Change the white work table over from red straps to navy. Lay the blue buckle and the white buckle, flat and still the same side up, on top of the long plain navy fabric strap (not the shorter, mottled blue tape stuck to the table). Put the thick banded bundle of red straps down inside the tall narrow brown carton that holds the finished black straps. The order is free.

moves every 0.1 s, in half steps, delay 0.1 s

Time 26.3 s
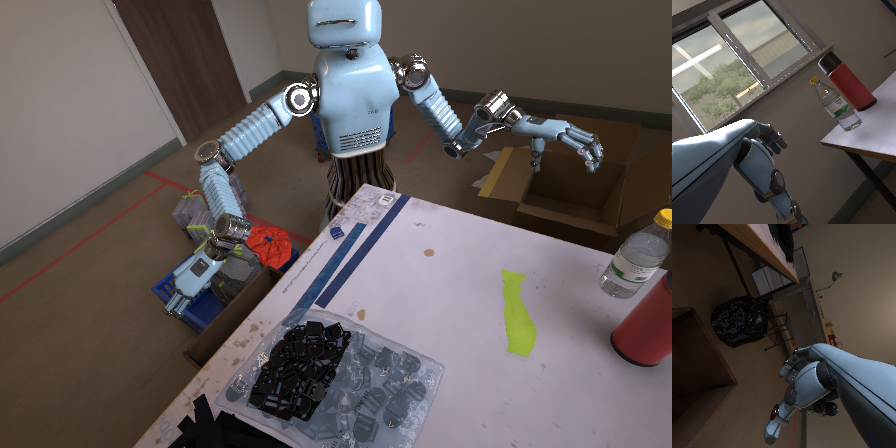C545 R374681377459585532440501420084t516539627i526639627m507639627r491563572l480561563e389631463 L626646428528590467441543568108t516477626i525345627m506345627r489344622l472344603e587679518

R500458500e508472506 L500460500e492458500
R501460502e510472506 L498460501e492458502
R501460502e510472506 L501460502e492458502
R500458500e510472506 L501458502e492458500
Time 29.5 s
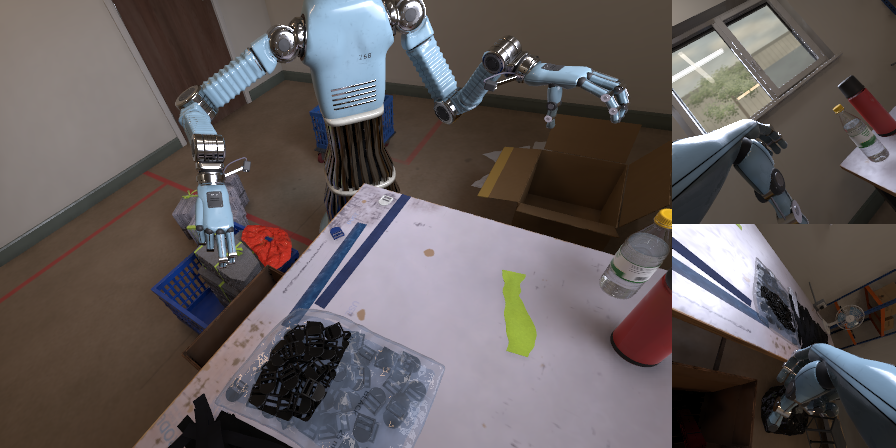C545 R411648390464593503539519410057t516552628i526626627m507626627r491563572l479561563e381598489 L626614427528591469440542568108t516477626i525345627m506345627r489344622l472344603e578642519

R563496527508448485500
R564496524508448485500
R566494522510446483500
R565496520510446483500
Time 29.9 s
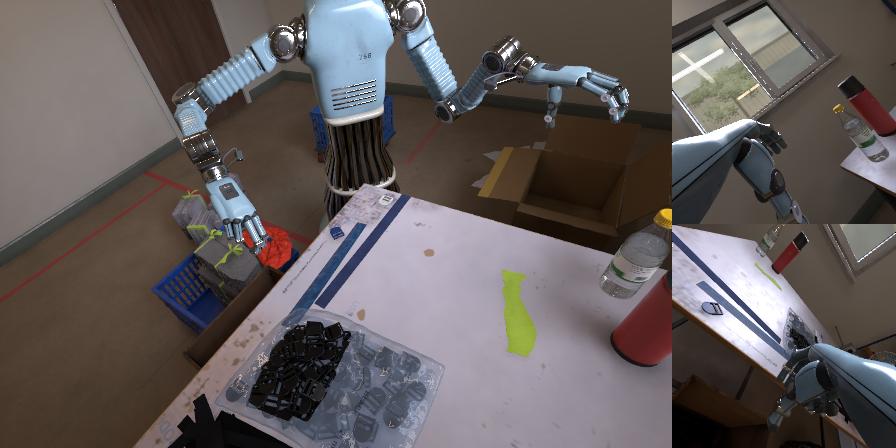C545 R424648394472596497569518430057t516552628i526626627m507626627r491563572l479561563e380596489 L626614428528591469440542568108t516477626i525345627m506345627r489344622l472344603e578642519

R565496520508446483500
R564496522508446485500
R564496524508446485500
R564498522508446485500
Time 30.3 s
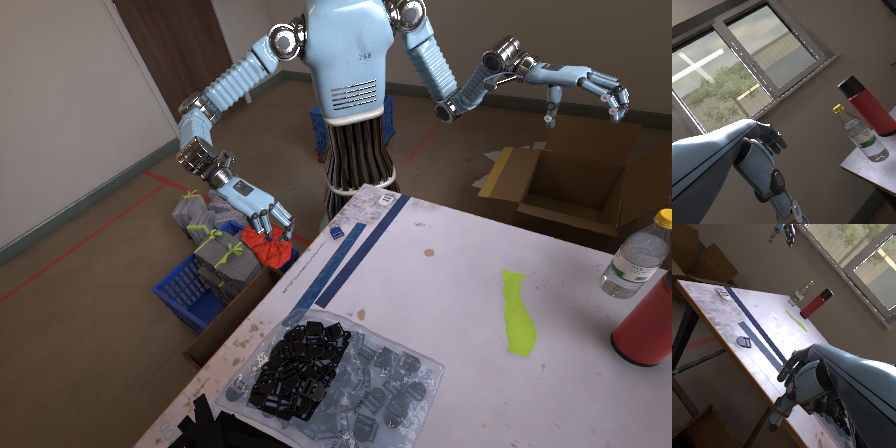C545 R438647399485599494593512465057t516552628i526626627m507626627r491563572l479561563e386601482 L626614428528591469440542568108t516477626i525345627m506345627r489344622l472344603e578642519

R563498520508446485500
R563500520508446485500
R565500520508448485500
R570500523509448487500
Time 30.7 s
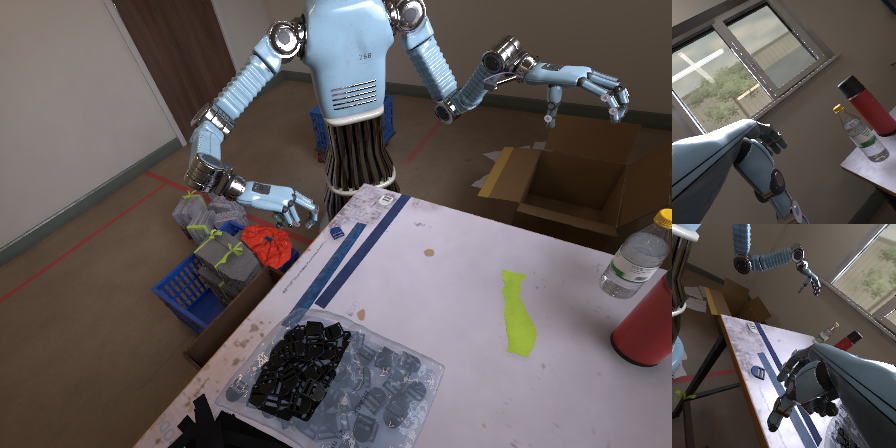C545 R455647404500600497599500512057t516552628i526626627m507626627r491563572l479561563e400606467 L626614427528591469440542568108t516477626i525345627m506345627r489344622l472344603e578642519

R575502525509450487500
R578512529506462490500
R574524528503476495500
R553524521501488498500
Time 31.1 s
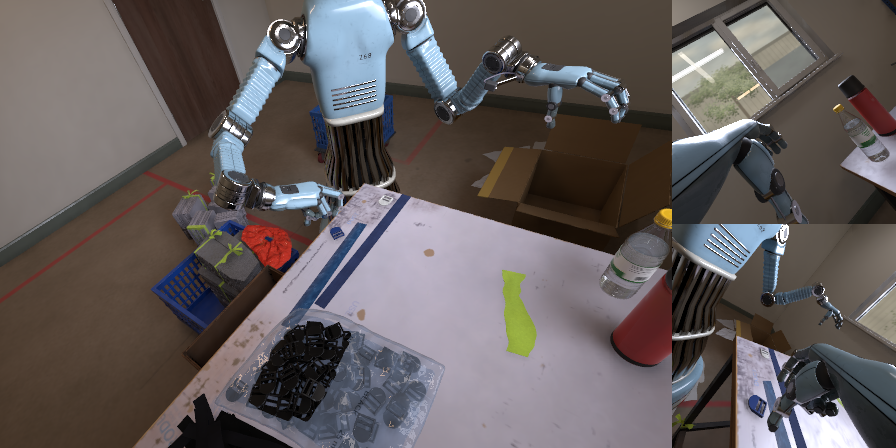C545 R472650410507600503591493540057t516552628i526626627m507626627r491563572l479561563e413610459 L626614428528591469440542568108t516477626i525345627m506345627r489344622l472344603e578642519

R533516514
R514508507
R505502503
hold
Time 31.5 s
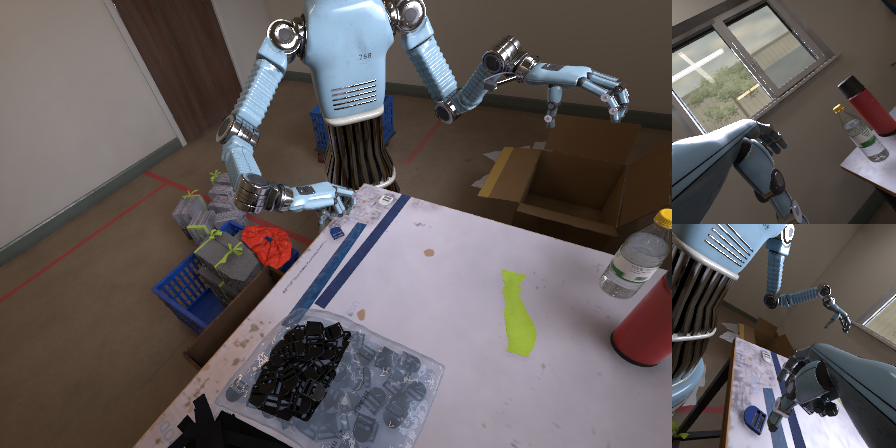C545 R476652412507600503591492542057t516552628i526626627m507626627r491563572l479561563e415611459 L626614427528591469440542568108t516477626i525345627m506345627r489344622l472344603e578642519

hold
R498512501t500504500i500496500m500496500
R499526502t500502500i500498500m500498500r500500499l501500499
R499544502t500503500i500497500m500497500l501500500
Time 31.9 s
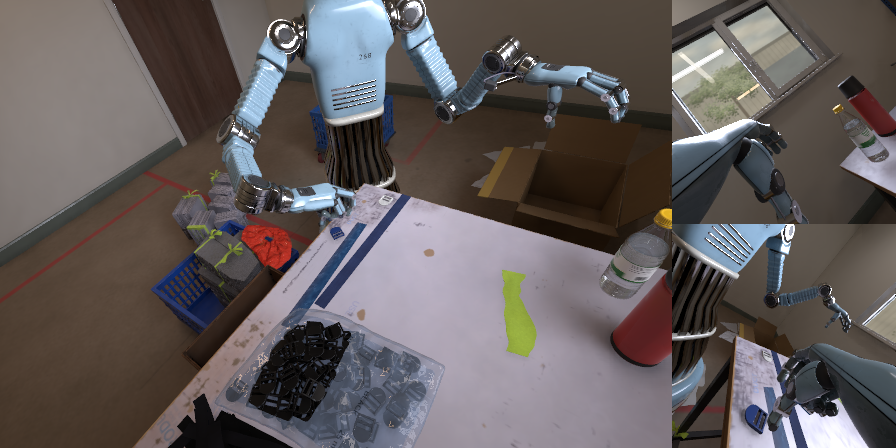C545 R476655412508600503591492541053t516554628i526624627m507624627r491563572l480561563e415613459 L626614427528591469440542568108t516477626i525345627m506345627r489344622l472344603e578642519

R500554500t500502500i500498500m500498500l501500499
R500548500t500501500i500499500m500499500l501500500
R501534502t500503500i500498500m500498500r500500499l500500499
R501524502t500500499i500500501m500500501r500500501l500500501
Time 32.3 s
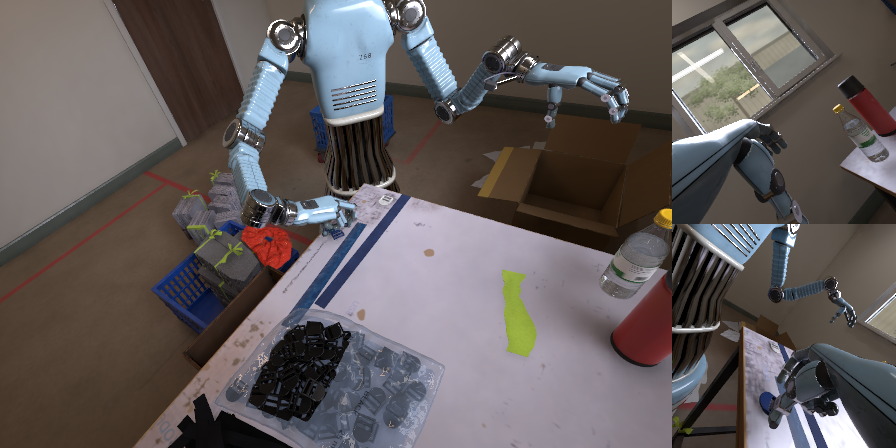C545 R476665412508600503591492541050t516556628i526622627m507622627r491563571l480561562e418615460 L626614427528591469440542568108t516477626i525345627m506345627r489344622l472344603e578642519

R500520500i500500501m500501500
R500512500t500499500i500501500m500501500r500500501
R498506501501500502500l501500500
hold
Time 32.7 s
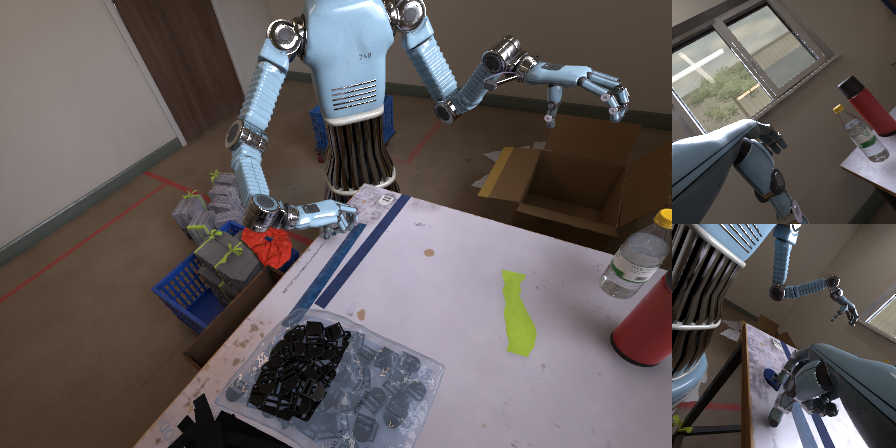C545 R477667412508600504591491541050t516556628i526622627m507623627r491563572l479560563e419616460 L626614428528591469440542568108t516477626i525345627m506345627r489344622l472344603e578642519

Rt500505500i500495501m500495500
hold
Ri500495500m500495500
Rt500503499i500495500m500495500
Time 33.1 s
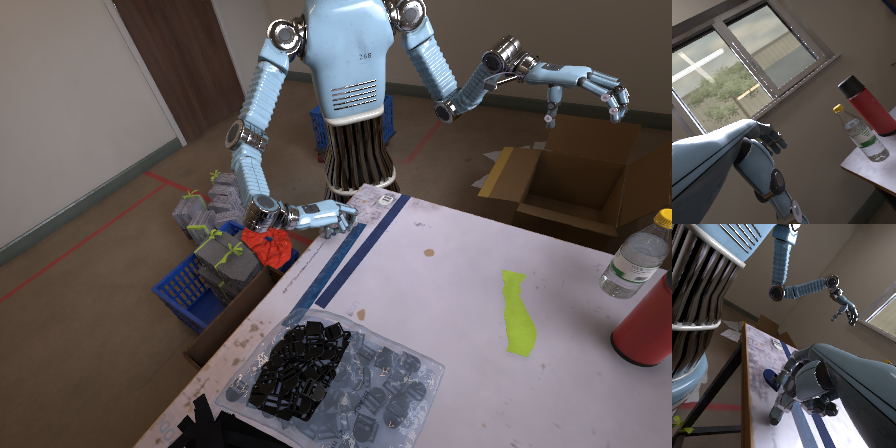C545 R477667412508600504591491541041t516561628i526619627m507618627r491563572l480560563e420616460 L626614428528591469440542568108t516477626i525345627m506345627r489344622l472344603e578642519

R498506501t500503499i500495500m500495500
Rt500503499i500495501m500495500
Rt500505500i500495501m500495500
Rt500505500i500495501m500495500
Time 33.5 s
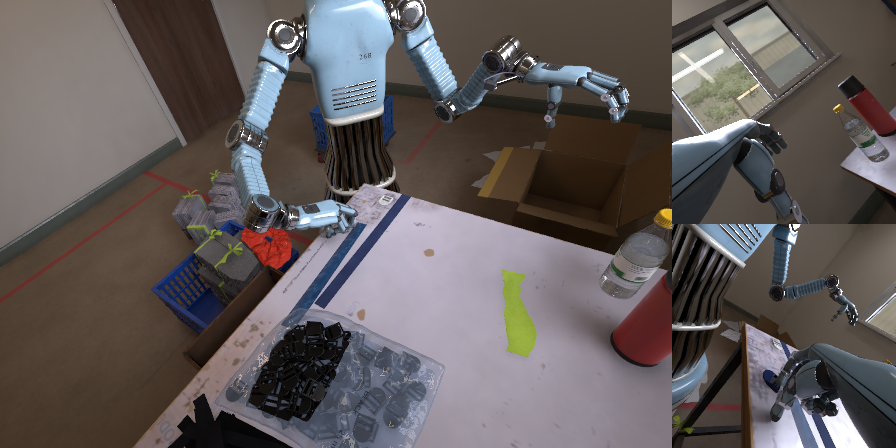C545 R477667412508600504591491541033t517564627i526615627m507612628r491563572l480560563e420616460 L626614428528591468440542568108t516477626i525345627m506345627r489344622l472344603e578642519

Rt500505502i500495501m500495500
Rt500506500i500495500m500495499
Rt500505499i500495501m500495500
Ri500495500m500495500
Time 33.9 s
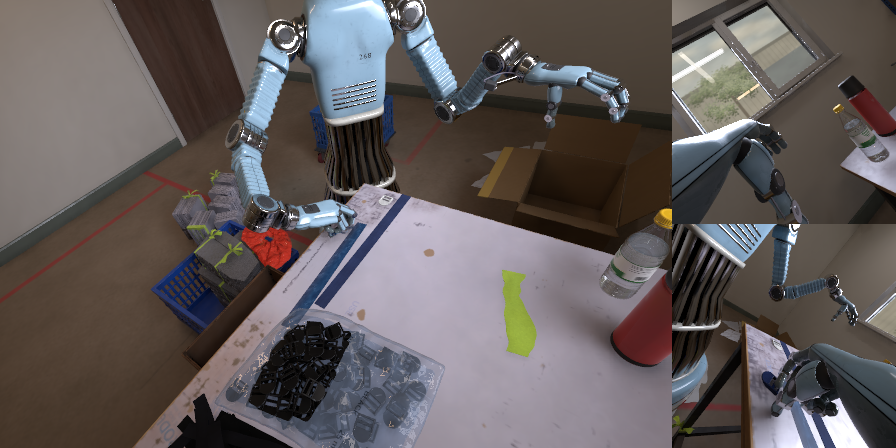C545 R477667412508600504591491541021t517571628i526611627m507606627r491563572l480560563e420616460 L626614428528591468440542568108t516477626i525345627m506345627r489344622l472344603e578642519

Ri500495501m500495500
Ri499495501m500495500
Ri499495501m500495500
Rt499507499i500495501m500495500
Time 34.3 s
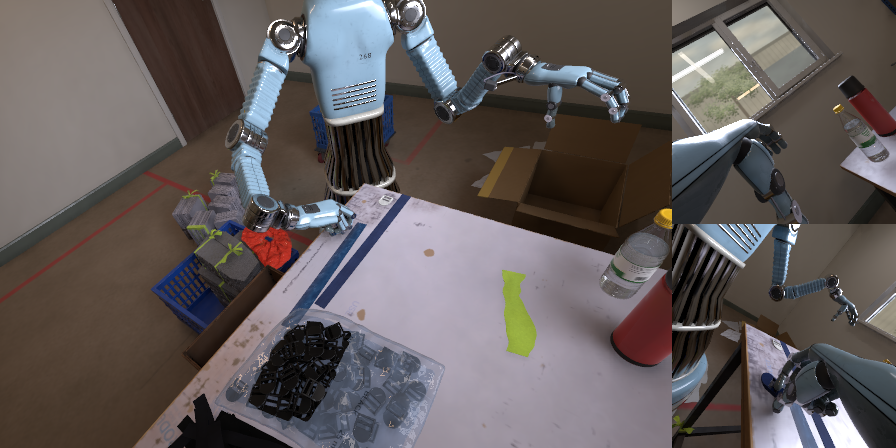C545 R477667412508600504591491541011t517575627i526605627m507599627r491563572l480560563e419616460 L626614428528591468440542568108t516477626i525345627m506345627r489344622l472344603e578642519

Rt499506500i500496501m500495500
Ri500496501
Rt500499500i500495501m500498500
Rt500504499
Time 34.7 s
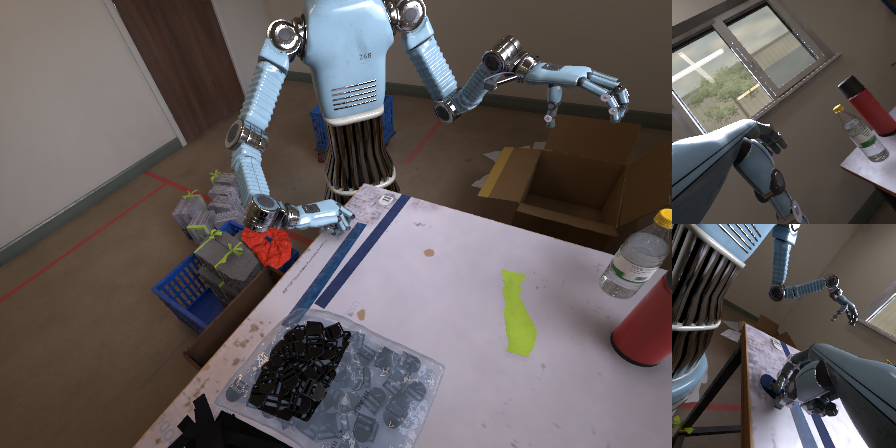C545 R477667412508600504591491541000t516580626i526600627m507594627r491563572l480560563e419616460 L626614428528591468440542568108t516477626i525345627m506345627r489344622l472344603e578642519

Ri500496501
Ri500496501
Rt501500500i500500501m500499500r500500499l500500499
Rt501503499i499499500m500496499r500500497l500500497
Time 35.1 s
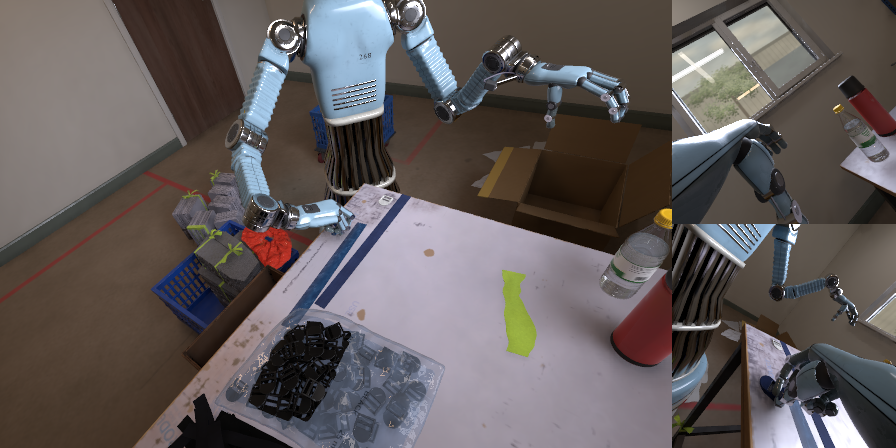C545 R477667412508600504591492541000t516582625i526594626m507594627r491563572l480560563e419616460 L626614428528591468440542568108t516477626i525345627m506345627r489344622l472344603e578642519

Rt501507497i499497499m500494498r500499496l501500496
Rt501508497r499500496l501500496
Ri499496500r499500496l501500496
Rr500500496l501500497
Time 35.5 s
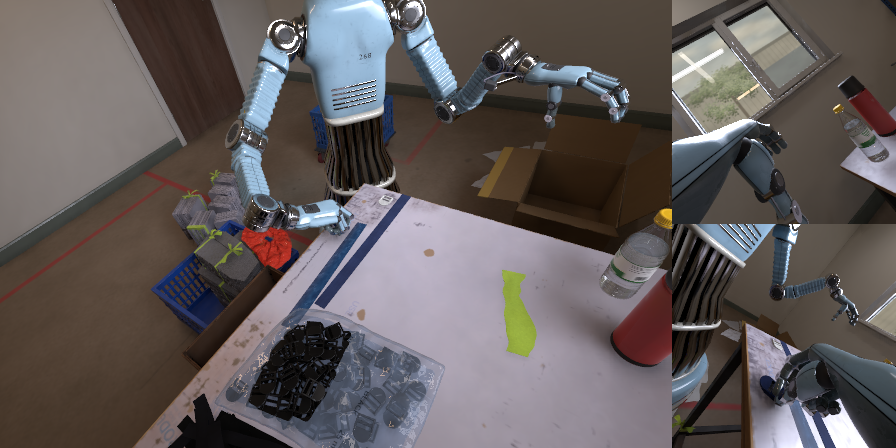C545 R477667412507600504591492541000t517584625i525594626m507592627r491562567l479561558e419616460 L626614428528591468440542568108t516477626i525345627m506345627r489344622l472344603e578642519

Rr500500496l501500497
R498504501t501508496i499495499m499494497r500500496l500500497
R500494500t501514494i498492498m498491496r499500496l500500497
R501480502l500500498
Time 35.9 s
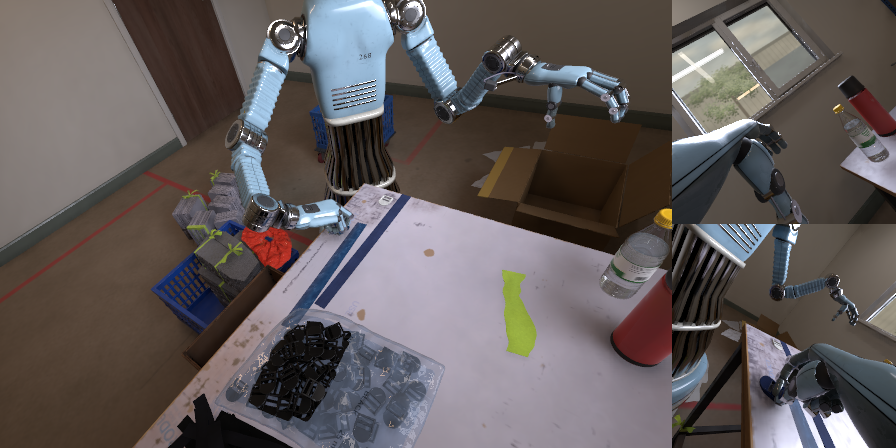C545 R477667412507600504591492541000t517585624i525594626m507592627r491562563l479561555e419616460 L626614428528591469440542568108t516477626i525345627m506345627r489344622l472344603e578642519

R503460512500504500500t500503499i500502500m500501499r500500501l501500501e470490510
R505448519500508500500t500484504i502515502m501517502r500501505l501500505
R506454521499506498500t500469504i502525502m501532501r500500505
R508466514499506498500t500470503i501527501m500526501r499503506
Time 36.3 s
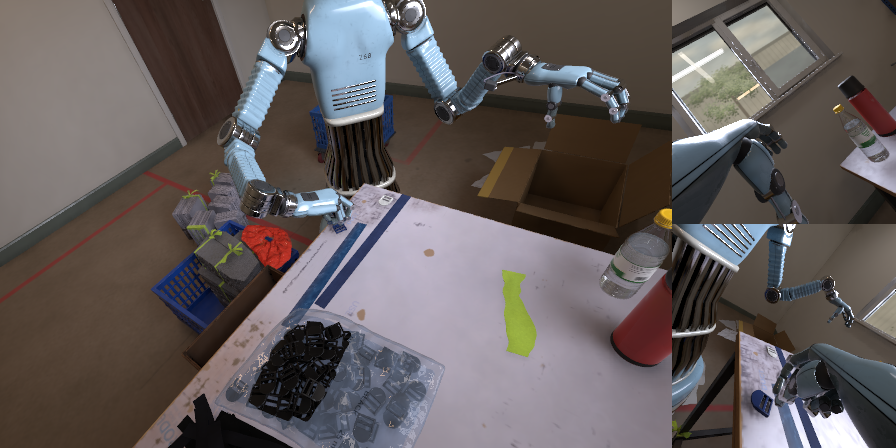C545 R477658415507600503592493538008t516578627i526602628m507601628r491562565l479561557e414615462 L626614428528591468440542568108t516477626i525345627m506345627r489344622l472344603e578642518

R506482507i499519499m500518499r499502505l501500502
R501494504t500492500i499509499r500501504l501500502
Rt500497500l501500502
Rl501500502
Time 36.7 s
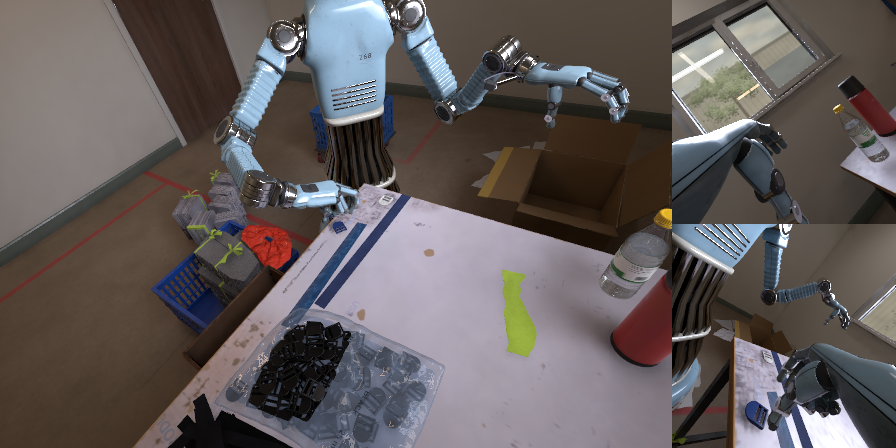C545 R478655416508600503593492536057t516552628i526626628m507625627r491563571l479561560e411615464 L626614427528591469440542568108t516477626i525345627m506345627r489344622l472344603e578642519

R500502500t500503499i500496500m500497500r500500501l501500502
R501510502500498500500
R501520504t500499500i500499500m500499500
R501534504500496500500t500503500i500498500m500497500r500500499l501500500
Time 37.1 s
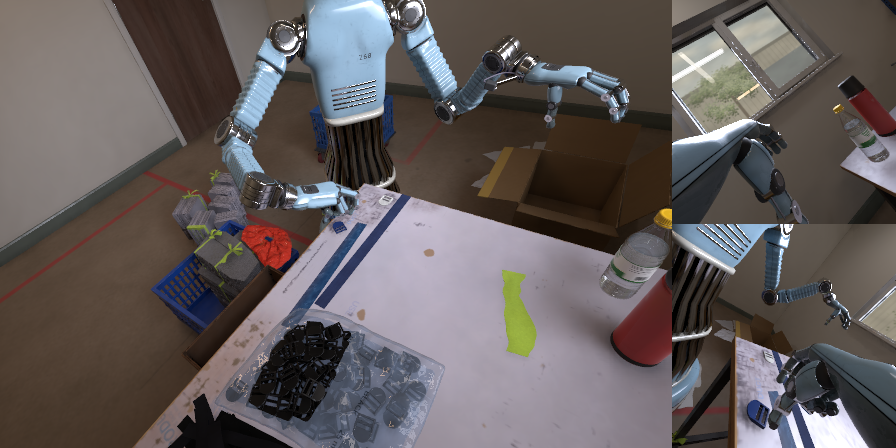C545 R478657417508600503593492537051t516555628i526623628m507623627r491563572l480561562e411615464 L626614427528591469440542568108t516477626i525345627m506345627r489344622l472344603e578642519

R499544504500494500500t500501500i500499500m500499500r499500500l500500501
R499540502i500499500
R499532502
R499524502l501500500
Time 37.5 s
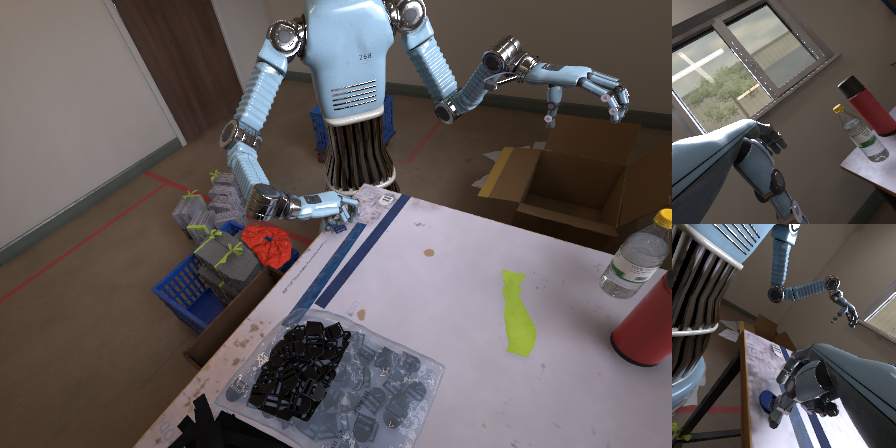C545 R478666417508600503592492539050t516556628i526622628m507622627r490563572l479561563e414618464 L626614427528591469440542568108t516477626i525345627m506345627r489344622l472344603e578642518

R498518501
R498510501
hold
hold
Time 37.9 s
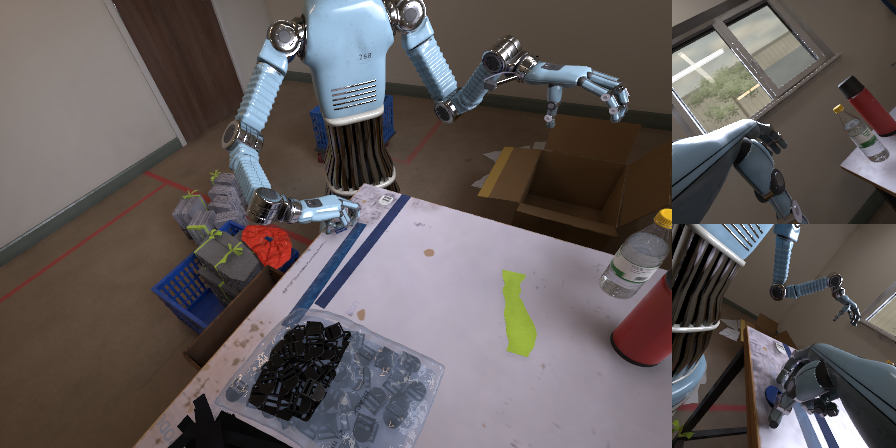C545 R478668417507600503592492539049t516556628i526622628m507622627r490563572l479561563e415619464 L626614428528591468440542568108t516477626i525345627m506345627r489344622l472344603e578642519

R500504500t500505500i500495500m500495500
hold
Ri500495500m500495500
R501502502t500504499i500495500m500495500
Rt500504499i500495500m500495500
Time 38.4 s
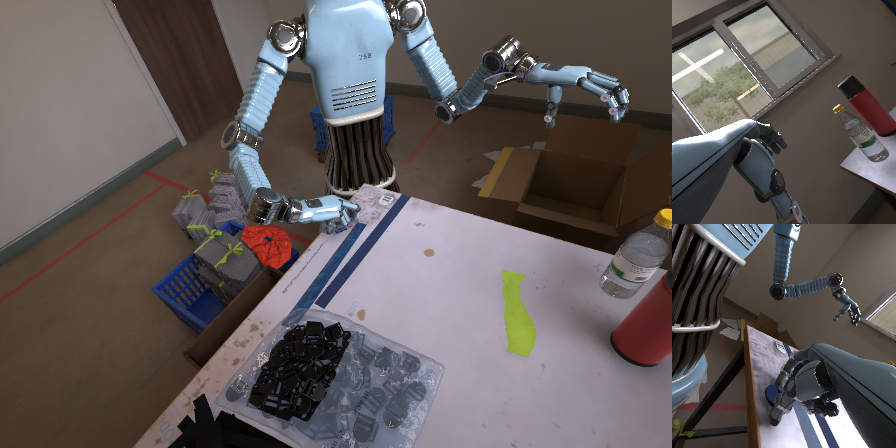C545 R478668417507600503592493539041t516559628i526616628m507617627r490563572l479561563e415619464 L626614427528591469440542568108t516477626i525345627m506345627r489344622l472344603e578642518

Rt500504499i500495500m500495500
Rt500505499i500495500m500495500
Rt500505500i500495500m500495500
Rt500501500i500499500m500499500r500500499
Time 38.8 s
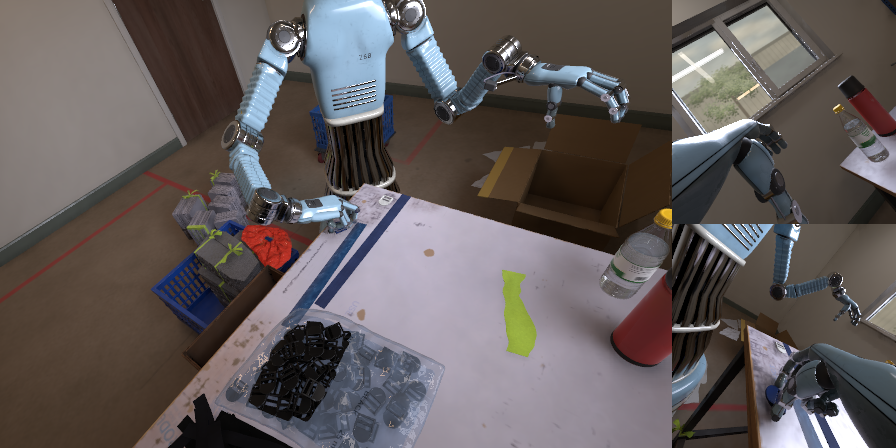C545 R478668417507600503592492539029t516565627i526610628m507610627r490563572l479561563e415619464 L626614428528591469440542568108t516477626i525345627m506345627r489344622l472344603e578642518

Rt500505499i499497499m500498499r500500497l501500498
Rt501509499i499495499m500496499r500500496l501500496
R500490500t501510499m500495499r500500496
R504476499t501510499i499494499m500494499r500500496l501500496
R517456502500502500500i500494500m500493499r500500496l501500497
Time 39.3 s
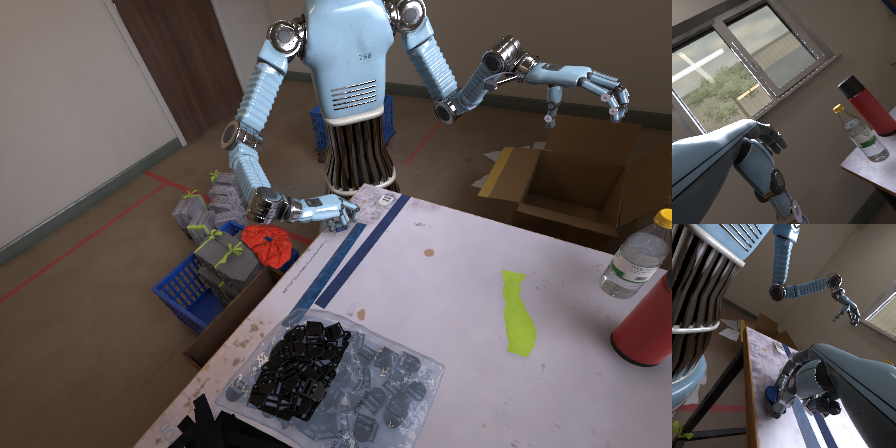C545 R478667417507600503592492539025t516568626i525609627m507610628r490563568l479561559e414619464 L626614428528591469440542568108t516477626i525345627m506345627r489344622l472344603e578642519

R530444502500508500500i499494499m500492498r500500496l501500497
R536460503500526500500t500508499i499493499m500491498r500500496l501500497
R540484502500544500500
R542496501499552498500t501509498m499491497r500500496l500500497
